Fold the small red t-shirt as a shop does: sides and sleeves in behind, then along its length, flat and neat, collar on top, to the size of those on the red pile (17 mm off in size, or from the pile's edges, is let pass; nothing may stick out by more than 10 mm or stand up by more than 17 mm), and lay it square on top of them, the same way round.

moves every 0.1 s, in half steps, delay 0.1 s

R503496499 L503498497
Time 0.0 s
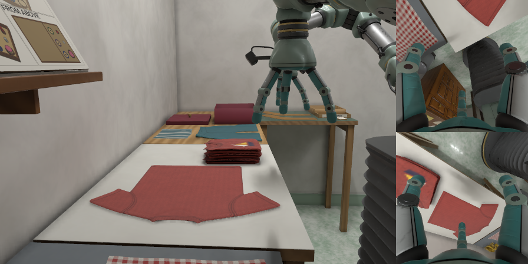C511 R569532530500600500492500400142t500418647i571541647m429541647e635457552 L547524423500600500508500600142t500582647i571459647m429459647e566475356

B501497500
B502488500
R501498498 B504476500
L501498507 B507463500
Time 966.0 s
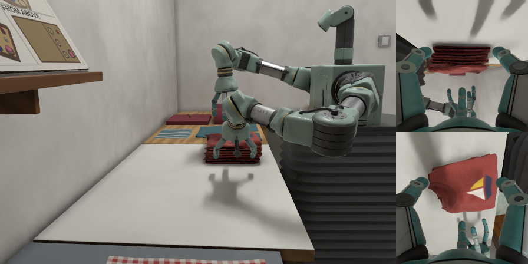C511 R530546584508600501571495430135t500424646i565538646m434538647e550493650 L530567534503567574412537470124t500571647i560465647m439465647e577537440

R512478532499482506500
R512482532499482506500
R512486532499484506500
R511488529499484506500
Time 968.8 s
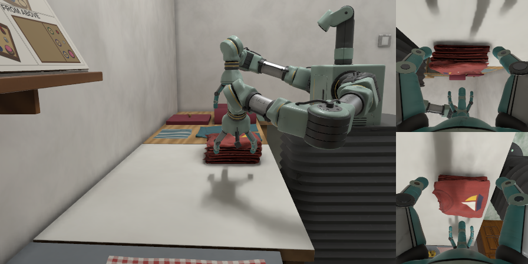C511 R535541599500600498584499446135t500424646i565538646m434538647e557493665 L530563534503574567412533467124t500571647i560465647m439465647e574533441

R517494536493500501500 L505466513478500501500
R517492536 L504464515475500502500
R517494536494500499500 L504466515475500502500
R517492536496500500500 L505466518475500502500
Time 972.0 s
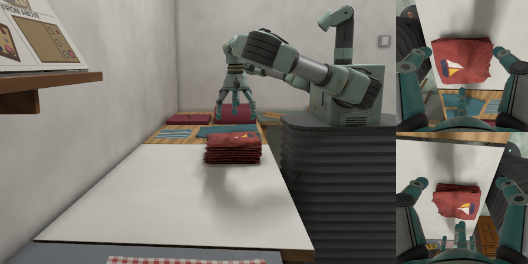C511 R541539613500599490584495446135t500424646i565538646m434538647e567498682 L534544560500600500410500456124t500571647i560465647m439465647e545488491

hold
hold
hold
R503502499497500501500t500506500i496497500m504498500 L503498493502500501500t500495500i497502500m503501500
R503506497495500502500t500514500i489493500m511494500 L505502489506500501500t500487500i490506500m510505500
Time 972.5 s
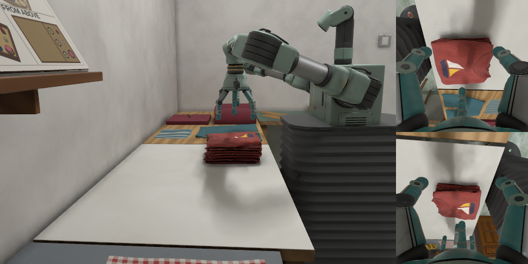C511 R541539613500599490584495446135t500425646i565538646m435538647e567498682 L534544560500600500410500456124t500570647i560465647m439465647e545488490

R502510496491500500500 L506504483509498500500i490506500
R502514496491500500500i489494500m510494500 L506506481512498499500i490506500m509505500
R502516496489500500500t500504500i489494500m510494500 L507508479512498499500t500496500i490506500m509506500
R502518496488500501500t500503500i489494500m510494500 L506508476513500499500t500497500i490506500m509506500
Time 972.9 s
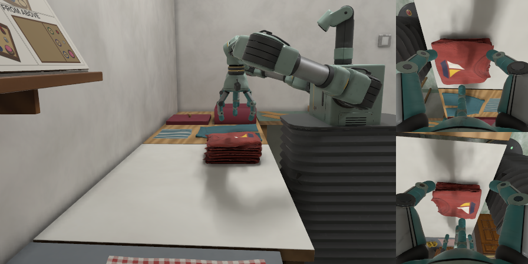C511 R541541613499599486584493447107t500438646i553530646m447531647e568501684 L534545558500600505410502455099t500558647i549472647m450471647e546491485

R502520495487500501500t500505500i489494500m510494500 L507510475515500500500t500495500i490506500m510506500
R502520496487500501500t500507500i489494500m510494500 L508510473518500499500t500493500i490506500m510506500
R502522495485500500500t500509500i489494500m510494500 L508514473518500499500t500491500i489506500m510506500
R502524495484500502500t500509500i490494500m510494500 L509514471518498499500t500492500i489506500m511506500
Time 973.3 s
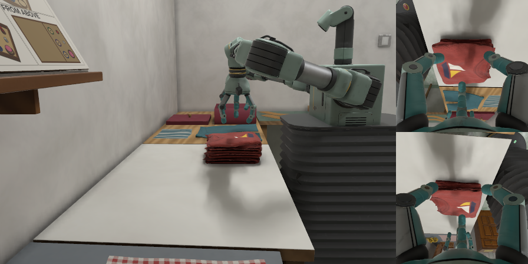C511 R541544612499598480584490447087t500443646i541524646m457525647e568505685 L535546555500599511410505456080t500553647i539478647m460477647e547495479

R502524495482500501500t500509500i490494500m510494500 L510518472518498499500t500489500i489506500m511506500
R502526495482500501500t500511500i490494500m510494500 L510518474520498500500t500488500i495503500m511506500
R501526492482500501500t500512500i496497500m509495500 L511520474521500498500t500488500i495503500m505503500
R501528492482500501500t500512500i496497500m505497500 L511520476522500499500t500487500i496502500m504502500
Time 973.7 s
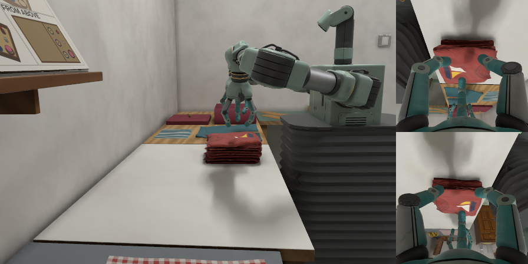C511 R541547611499596471584486448061t500455646i529517647m469518647e570512688 L536549551501598521411510456053t500540647i527485647m472484647e549502471

R501528492481500503500t500512500m503498500 L511520476522500499500t500494498i491505497m508505497
R501530492479500502500t500504499i491495498m508496498 L511522481522500499500t500497500i498501500m502501500
R501530492479500502500t500502500i499500500m501500500 L512524483522498499500t500495498i494503498m506503498
R501530492479500502500t500505499i495497498m506497498 L513524486522498499500t500488497i489507495m512507495
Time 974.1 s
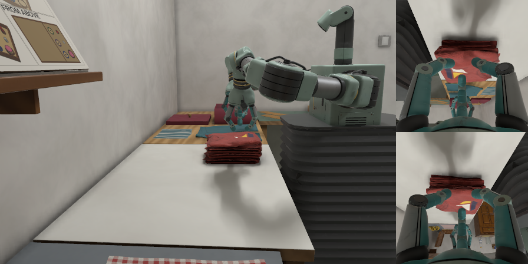C511 R540553610498592461585480450040t500469646i523513646m477513646e573522692 L538553548501594534411516458036t500530646i521488646m479488646e554512460

R501528492479500502500t500512497i489494495m512493495 L513524490525498498500t500499500i500499500m501500500
R501528492479500502500t500501500i500500501m500499500 L514524493525500498500t500502502i506497502m494497502
R501528492479500502500t500497501i505503502m494503502 L513526495524500500500t500505502m491495503
R501528492480500500500t500495502 L512526497522500499500
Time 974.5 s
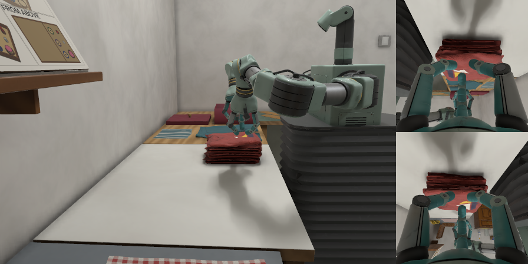C511 R540557608498587451585476453029t500474645i518510644m482510644e577529694 L539557547502589545411523459032t500526646i520488646m480488646e559520454

R501526492482500501500i505503501 L514526498522500499500
R500526491482500501500 L512526497522500499500
R500524489482500501500 L512526497521500498500
R500524489482500501500 L512526497520500500500
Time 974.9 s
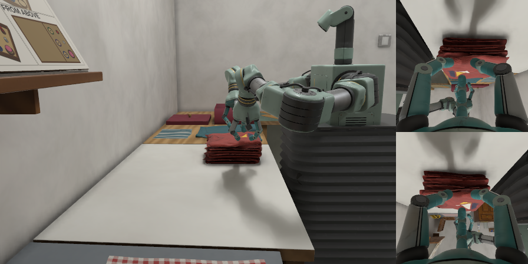C511 R540562607498582443585471455041t500471646i525514646m475514646e580536695 L541561547502583555412528462037t500527646i523487646m477487646e564528449

R502522490484500502500 L512526499518498499500
R501520492484500502500 L512524499518498499500
R501518492484500502500 L512524499518500499500
R501518492487500501500 L510522498515500500500
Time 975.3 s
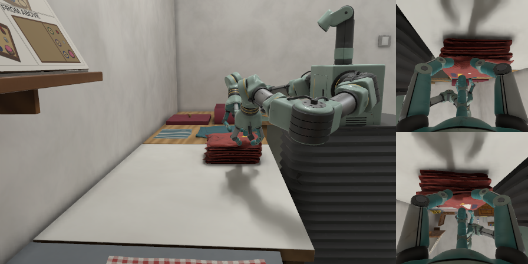C511 R540565605497577436585468458042t500471646i525514646m475514646e583541696 L542565547502578563412531465038t500527646i523487646m477487646e568534445

R501516492487500501500 L509520500515500500500
R501514492488500501500 L509518500513500499500
R501512494488500501500 L509516500512500499500
R501510494491500500500 L508514501511500500500
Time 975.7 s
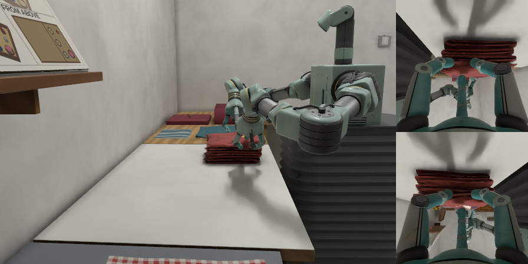C511 R540568603497572430585465461042t500471646i525514646m475514646e585545697 L544568547503572569412535467038t500527646i523487646m477487646e572538443

L504510500
hold
L503500499
hold
